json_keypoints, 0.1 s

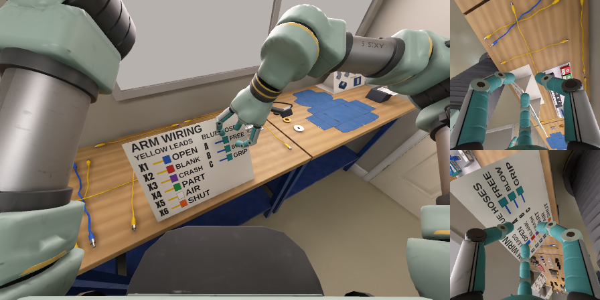R 433 -24 306, 24 34 -91, -91 42 -8, 45, tips 0 -30 147, 26 16 147, -26 15 147. L 431 428 402, 0 0 -100, 83 57 0, 40, tips 0 28 147, 24 -14 147, -24 -14 147. Base. Head 0 46. Camera 106 0 578, 69 0 -72, 0 -100 0
{"right": {"points": [404.5, -63.8, 415.0, 462.3, -37.1, 308.3, 403.6, -10.1, 302.9], "thumb": [0.0, -30.4, 146.7], "index": [26.2, 15.5, 146.6], "middle": [-26.3, 15.3, 146.8]}, "left": {"points": [431.2, 427.9, 522.3, 456.0, 445.2, 402.3, 406.2, 411.1, 402.2], "thumb": [0.0, 28.3, 146.8], "index": [24.4, -14.3, 146.5], "middle": [-24.3, -13.8, 146.7]}, "base": [0.0, 0.0, 0.000], "head": [0.001, 0.800]}

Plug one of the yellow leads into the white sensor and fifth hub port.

{"right": {"points": [405.4, -63.6, 414.7, 463.0, -36.7, 307.9, 404.6, -10.0, 302.6], "index": [26.2, 15.7, 146.5], "middle": [-26.4, 15.5, 146.7]}, "left": {"points": [432.3, 428.2, 521.8, 457.0, 445.4, 401.8, 407.2, 411.3, 401.8], "thumb": [0.0, 27.6, 146.6], "index": [24.4, -14.4, 146.5], "middle": [-23.8, -13.9, 146.8]}, "base": [-32.8, 54.2, -0.031]}
